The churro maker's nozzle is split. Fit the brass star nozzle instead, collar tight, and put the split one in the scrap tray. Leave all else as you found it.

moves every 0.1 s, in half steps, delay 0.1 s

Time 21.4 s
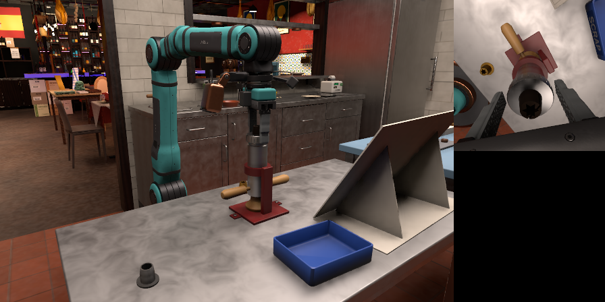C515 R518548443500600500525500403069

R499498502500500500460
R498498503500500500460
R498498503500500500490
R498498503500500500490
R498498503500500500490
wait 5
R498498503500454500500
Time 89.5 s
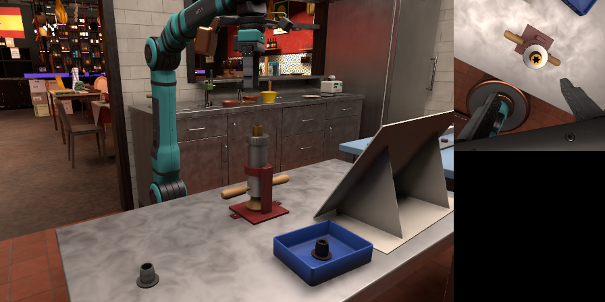C515 R514515449500600500473500404084

hold
hold
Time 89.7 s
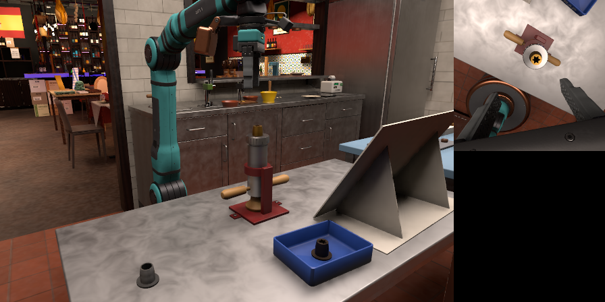C515 R514515449500600500473500404084

done
